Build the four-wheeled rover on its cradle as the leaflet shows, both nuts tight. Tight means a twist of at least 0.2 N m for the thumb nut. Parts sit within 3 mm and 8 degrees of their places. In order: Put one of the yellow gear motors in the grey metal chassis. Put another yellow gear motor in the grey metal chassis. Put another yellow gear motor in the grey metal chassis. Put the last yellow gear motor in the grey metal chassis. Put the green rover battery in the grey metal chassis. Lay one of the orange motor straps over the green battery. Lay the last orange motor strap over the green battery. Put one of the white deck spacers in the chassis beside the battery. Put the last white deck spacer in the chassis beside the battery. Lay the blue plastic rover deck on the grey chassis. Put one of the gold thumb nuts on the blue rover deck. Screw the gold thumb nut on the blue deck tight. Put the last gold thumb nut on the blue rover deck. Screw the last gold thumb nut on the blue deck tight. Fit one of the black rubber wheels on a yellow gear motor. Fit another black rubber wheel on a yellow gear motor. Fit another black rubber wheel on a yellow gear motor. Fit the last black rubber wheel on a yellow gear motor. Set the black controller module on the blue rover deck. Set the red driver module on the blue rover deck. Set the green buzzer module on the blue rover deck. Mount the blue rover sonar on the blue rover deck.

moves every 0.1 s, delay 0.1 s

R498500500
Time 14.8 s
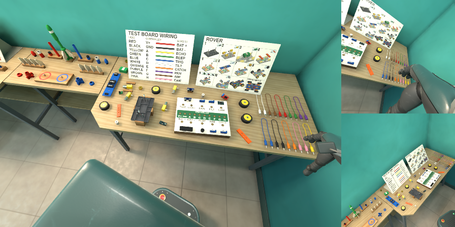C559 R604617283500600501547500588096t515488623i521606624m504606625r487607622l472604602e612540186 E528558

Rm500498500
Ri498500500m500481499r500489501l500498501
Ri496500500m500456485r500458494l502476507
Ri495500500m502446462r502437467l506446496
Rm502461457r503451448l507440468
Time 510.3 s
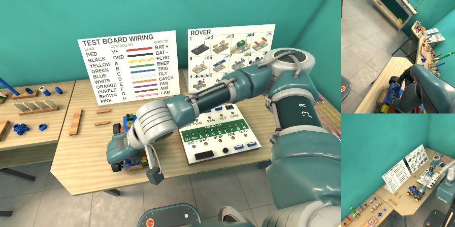C555 R464617286499600507402500481022t515521624i515571625m506545563r490543556l478542551e563562320 E490554

hold
hold
R499505500
R499506500
R499507500
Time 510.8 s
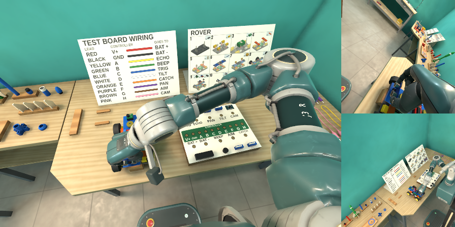C555 R464617286499600507402500481022t515521624i515571625m506545563r490543556l478542551e563562320 E490554

hold
R499507501
R499507501
hold
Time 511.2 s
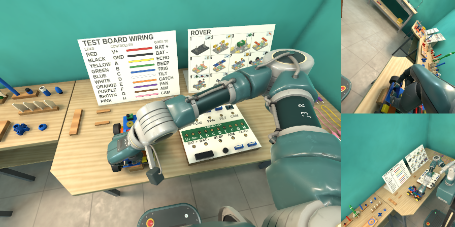C555 R464618286499600507402501481022t515521624i515571625m506545563r490543556l478542551e563562320 E490554

R499505500
R499506500
R499507500
R499508500
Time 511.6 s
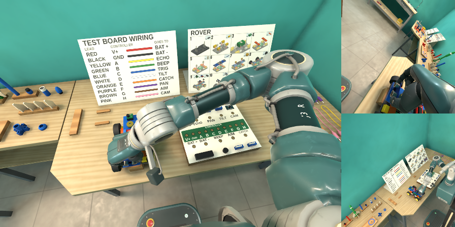C555 R464619286499600507402501481022t515521624i515571625m506545563r490543556l478542551e563563320 E490554

hold
hold
hold
R499500499500500500500
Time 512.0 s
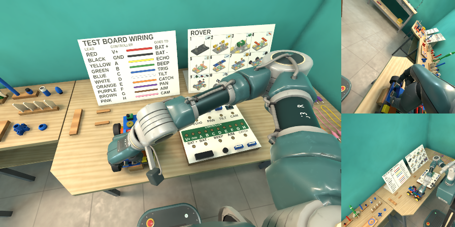C555 R464619286499600507402500481022t515521624i515571625m506545563r490543556l478542551e562563320 E490554

hold
hold
hold
R499500498
hold
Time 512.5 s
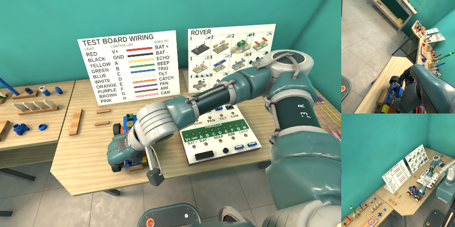C555 R464618285499600507402500482022t515521624i515571625m506545563r490543556l478542551e563563320 E490554

hold
hold
R499500499
hold
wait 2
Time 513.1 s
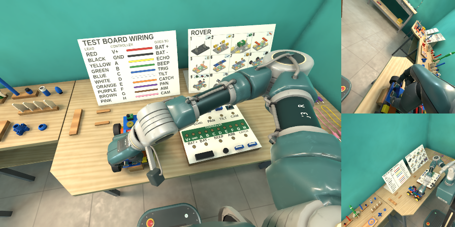C555 R464618285499600507402500481022t514521624i515571625m506545563r490543556l478542551e563563320 E490554

hold
R499502499t502521495i503480495
R499506500t500504500i500496500
R499508500500500499500t500499500i500501500
Rt500499500i500501500
Rt500499500i500501500
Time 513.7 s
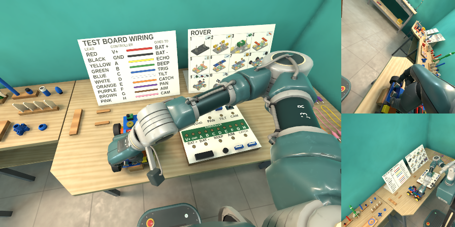C555 R464619286499600507402501481025t514519624i515572625m506545563r490543556l478542551e563563320 E490554

Rt500498500i500502500
R500501499t500493500i500508500m500499503r500498502l500499501
Rt500492500i500511500m500500506r500499503l501497503
Rt500495500i500507500m500500506r500498507l500498505
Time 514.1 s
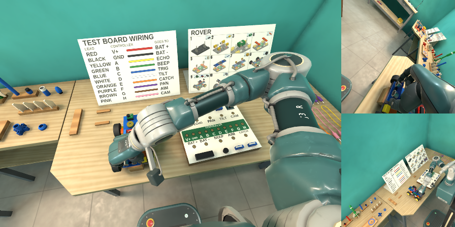C555 R464621286500600507402501481029t514516624i515576625m506545564r490543556l478541551e563564320 E490554

Rt500499500i500501500m500500506l500499503
Rm500499505r500500502l500500502
Rm500499504r500500502l501500502
hold
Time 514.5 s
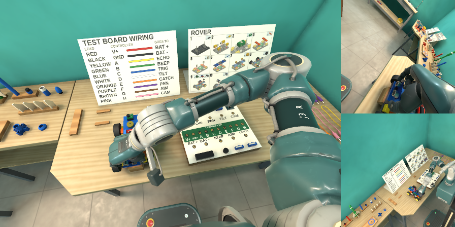C555 R464621286500600507402501481036t514511624i515582625m506544572r490541563l478539556e563564320 E490554

Rl500500502
R499497499r500500502l500500502
R499491499
R499480499r500499501
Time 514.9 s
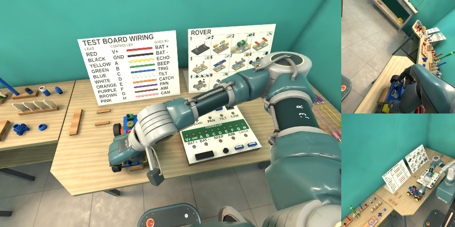C555 R464620286500600507402501481036t515512624i515581625m506543574r490541565l479539559e563564320 E490554

R499462499l500500501
R499455499
R499464499
R499480499
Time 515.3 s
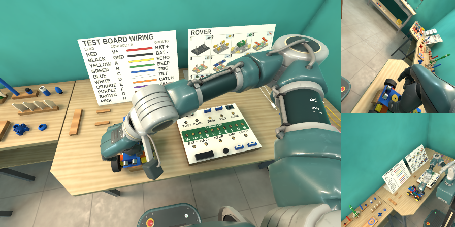C555 R464605286500600507402501481036t514512624i515581625m506543574r490540566l479539560e563554320 E490554

R499492499
R499498499
hold
hold
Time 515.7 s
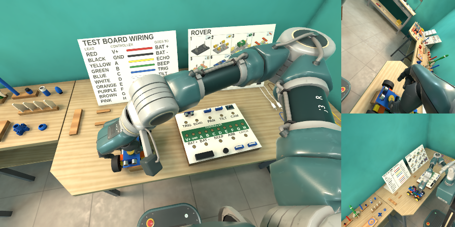C555 R464601286500600507402501481036t514512624i515581625m506543574r490540566l479539560e563551320 E490554

hold
hold
hold
hold
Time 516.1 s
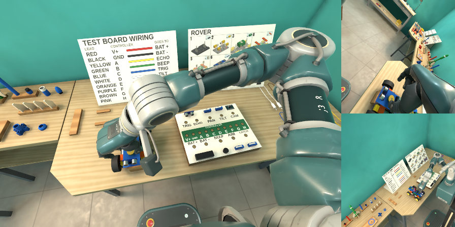C555 R464601286500600507402501481036t514512624i515581625m506543574r490540566l479539560e563551320 E490554

hold
hold
hold
hold
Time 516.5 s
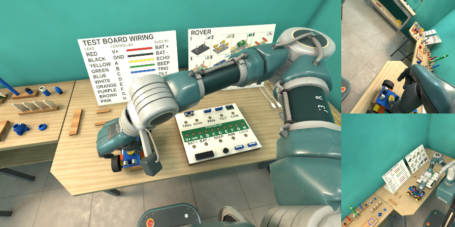C555 R464601286500600507402501481036t514512624i515581625m506543574r490540566l479539560e563551320 E490554

done
